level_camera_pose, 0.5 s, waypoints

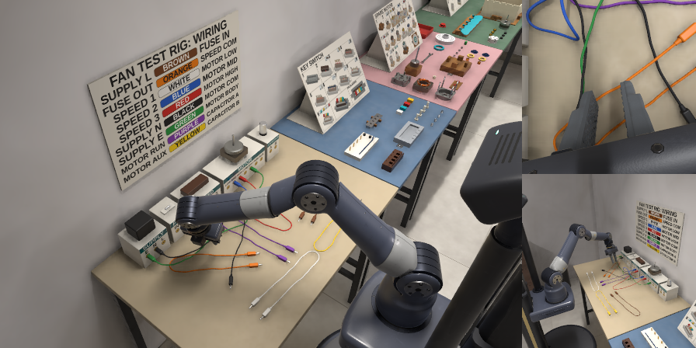R -156 1013 800, 11 93 35, 95 1 -32, 26. Base. Camera 1906, 0 68 73, 100 0 0
R461753450511593535595501468026 B500500500

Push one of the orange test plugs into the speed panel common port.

R487758452536593510527500404026
